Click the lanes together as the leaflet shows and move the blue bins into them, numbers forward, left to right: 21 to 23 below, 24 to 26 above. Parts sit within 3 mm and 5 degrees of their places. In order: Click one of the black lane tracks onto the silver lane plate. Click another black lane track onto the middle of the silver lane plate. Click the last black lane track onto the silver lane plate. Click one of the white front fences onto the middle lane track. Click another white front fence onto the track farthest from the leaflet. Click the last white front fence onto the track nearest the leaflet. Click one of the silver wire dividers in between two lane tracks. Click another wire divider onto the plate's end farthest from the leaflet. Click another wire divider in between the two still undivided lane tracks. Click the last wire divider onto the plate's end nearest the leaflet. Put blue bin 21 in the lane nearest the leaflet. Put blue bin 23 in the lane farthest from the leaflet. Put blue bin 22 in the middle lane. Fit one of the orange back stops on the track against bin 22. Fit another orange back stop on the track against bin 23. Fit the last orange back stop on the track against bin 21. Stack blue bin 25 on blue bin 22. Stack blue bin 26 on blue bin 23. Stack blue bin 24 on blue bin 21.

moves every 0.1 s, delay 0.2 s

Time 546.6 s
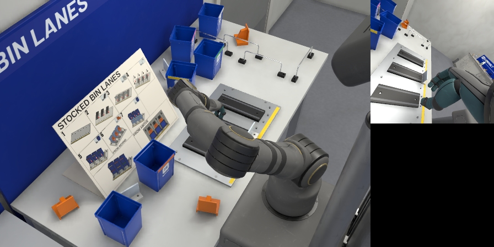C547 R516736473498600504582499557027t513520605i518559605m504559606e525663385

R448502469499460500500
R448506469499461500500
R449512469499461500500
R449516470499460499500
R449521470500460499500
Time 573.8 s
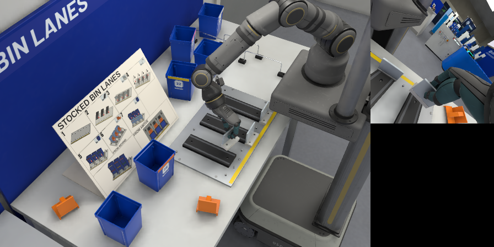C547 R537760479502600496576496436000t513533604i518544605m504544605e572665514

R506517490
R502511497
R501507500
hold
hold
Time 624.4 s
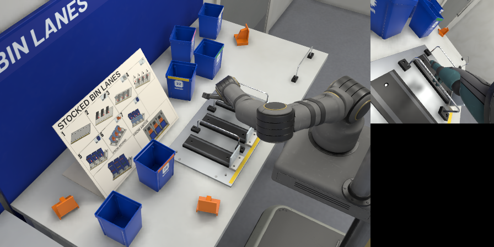C547 R541774518498599490544510589000t555580567i519567588m504571593e556692431

R517462517500491500500
R532470531500483500500
R547481544500476499500
R556491552499471499500
R556496550500472499500
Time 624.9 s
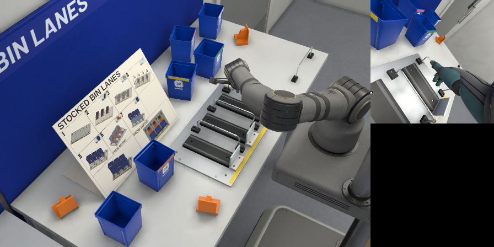C547 R547760525499599489533511594000t554581567i519567588m504571593e558682432

R547498542501476499500
R538498534501480499500e544446576
R532499529501483499500e552457570
R529499526500484500500e561465566
R527498525501486500500
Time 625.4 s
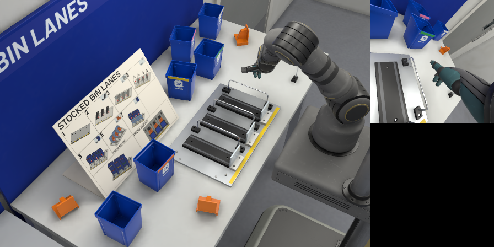C547 R566759542503599489500511599000t554581567i519567588m504571593e567656462

R525496524501487500500
R524495524501488500500
R523496523501488500500
R523497523501488501500
R526498526500486501500
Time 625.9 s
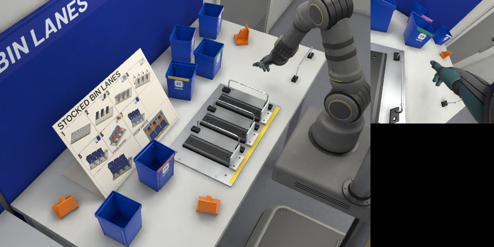C547 R577758551506599490481511598000t554581567i519567588m504571593e590645485

R531498529500484501500
R534498532500482500500
R541498538500479500500
R549497545500475500500
R556498552500471501500
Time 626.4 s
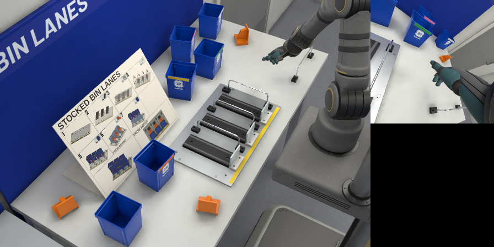C547 R588758561508599492461511591000t554581567i519567588m504571593e609646495

R561498555500469501500
R562500555501469501500
R561503554501469500500
R553511546501473500500
R540521534501480500500
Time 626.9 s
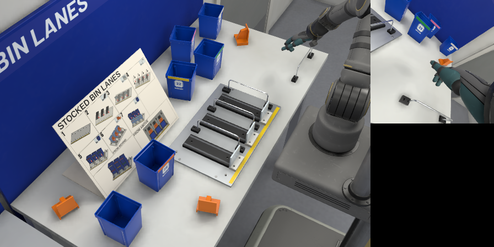C547 R610757582510599495427511568000t554581567i519567588m504571593e629657506

R526524521500488500500
R513518510501494499500
hold
hold
hold
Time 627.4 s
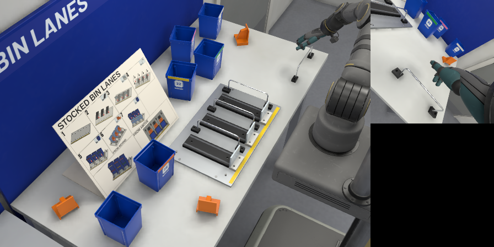C547 R624764593511599498414510550000t554581567i519567588m504571593e637675516

R499499501500500500500
hold
hold
hold
hold
hold
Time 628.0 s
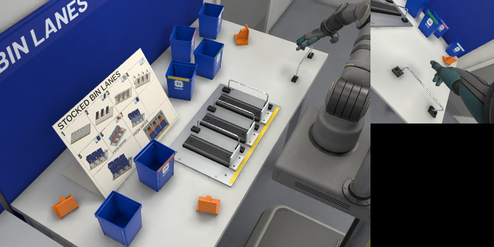C547 R624765593511599498414510549000t554581567i519567588m504571593e638675517

R498499500
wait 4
R499509499
R499519498
R500529498499500500500
R501532499
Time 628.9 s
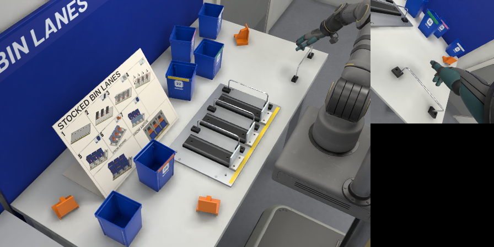C547 R624766593511599499414510549000t554581567i519567588m504571593e637675517

R502529500
R502524499
R502515499
R501508499
hold
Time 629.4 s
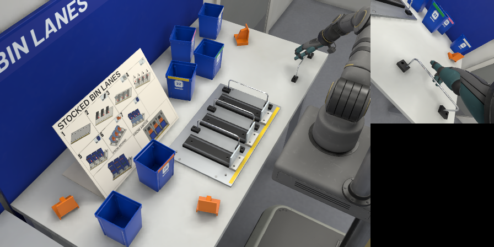C547 R625777593511599498414511549000t554581567i519567588m504571593e639682519

hold
R499500500
hold
Ri499489494m500488493
R499501500
Ri500490494m500488493
Ri500491492m500490492
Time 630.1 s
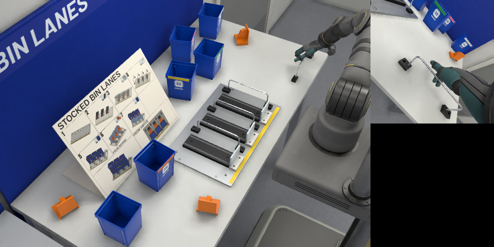C547 R625778593511599498414511549000t554581567i519562585m504565590e639684520

R499501500i500492492m500491491
R500502500i500493492m500492491
R500498500i500495492m500494491
R500492500i500495491m500494490
R499482500i500495491m500494490
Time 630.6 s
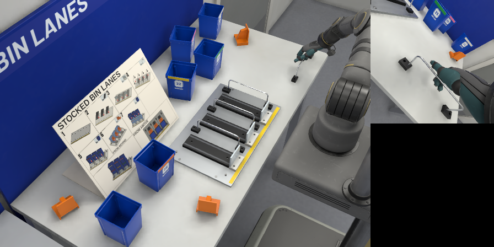C547 R625779593511599498414511549000t554581567i519549574m504550577e639684520

R499474500i500496493m500494490
R499473500i500501502m500495490
Ri500500499m500500499
Ri500500499m500500499
R499497500i500499498m500500498
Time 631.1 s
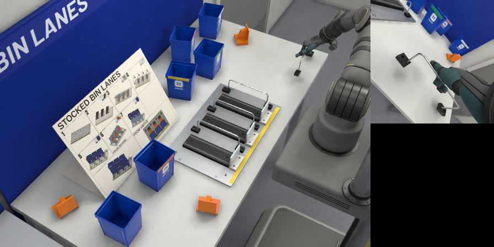C547 R625771593511599498414511549000t554581567i519544566m504542562e639680518

Rt499500500i500499497m500500497
Ri500499496m500500496
R499499499m500500497
R498496498t498501499i500499496m500500496
R496493496500499500500t497502499i500500496m500500496
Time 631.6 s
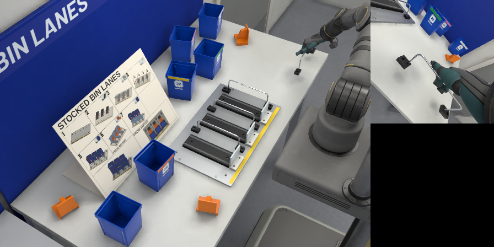C547 R625770593511599498414511549000t553581567i519543561m504542560e638679518

R491487491500497500500t496502499i500500496m500500496
R485481485500494500500t496502499i500500496m500500496
R477476475500490500500i500500497m500501496
R469474466500487500500t497501499i500500497m500501496
R462475458500484500500i500500497m500501496
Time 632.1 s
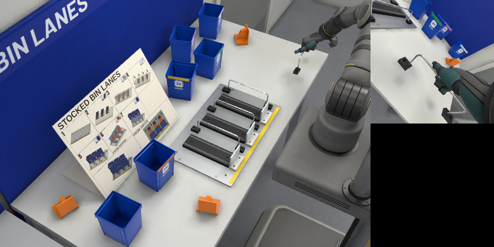C547 R622766590511599498412511546000t549583566i519543556m504542555e638675516

R456478452500482500500i501501497m500501496
R453481448499481500500t499500500i501501497m500501496
R451483447499480500500i500501497m500501496
R451484446499480500500i500501497m500501496
R450485446499479500500i500501497m500501496
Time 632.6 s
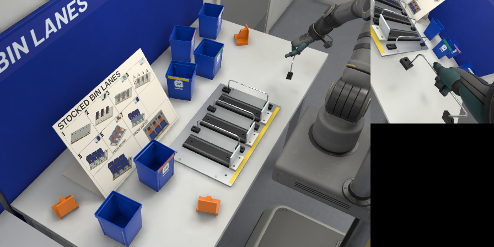C547 R606757573512599502404511525000t546584565i520543553m504541551e635661508

R450486445499479500500i500501497m500501496
R450488445499479501500i500501497
R450490445499479501500i500501497m500502496
R451491445499479501500i500501497m500502496
R451493445499480500500i501501497
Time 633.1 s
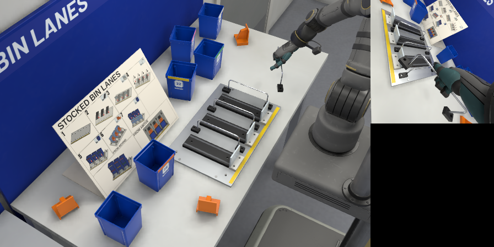C547 R586751551511599505401511497000t546584565i519541550m504539548e629651499

R451494445500480500500i501501497m500502497
R450496445500480500500i500501497
R450497445499479500500
R451499446499479500500i500502498
R451501446499479500500
